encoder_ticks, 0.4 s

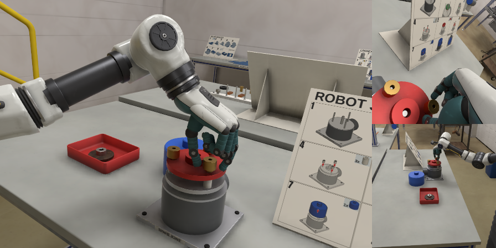R joints 44 45 65 9 -85 41, 500 -666 152, 0 0 -100, 43 -90 0, 17, tips 15 24 124, 16 70 126, 6 43 71, -10 41 64, -21 38 57. Torso joints 337. Base. Camera 81 -902 387, 77 54 -33, 60 -80 8
2550,2561,2790,2152,1078,2519,17,15,24,124,16,70,126,6,43,71,-10,41,64,-21,38,57,337,0,0,2048

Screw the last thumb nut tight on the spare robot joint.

2504,2686,2796,2568,1193,2032,17,15,24,124,15,70,126,6,43,73,-10,40,66,-21,38,59,337,0,0,2048
